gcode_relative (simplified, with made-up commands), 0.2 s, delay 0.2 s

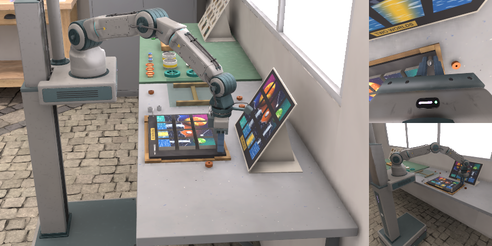R 523 -507 37, 0 0 -100, -21 -98 0, 16. Base. Camera 229 -2016 822, 10 90 -41, 99 -11 0

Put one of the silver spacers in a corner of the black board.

G91 G1 X0.0 Y0.0 Z0.0 A0.0 B0.0 C0.0 S6.0
